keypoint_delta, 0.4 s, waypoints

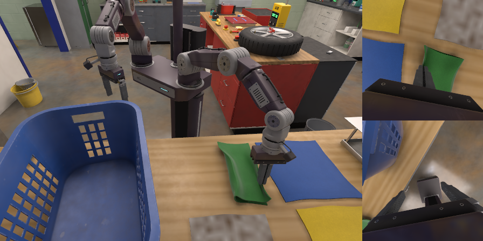R -281 462 730, 0 100 0, -76 0 65, 110. L 310 628 420, 0 98 -20, -100 -1 -2, 3. Camera 1570, 1 63 78, 100 -1 0

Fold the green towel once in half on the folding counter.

R500500499 L500503500500500501491501500
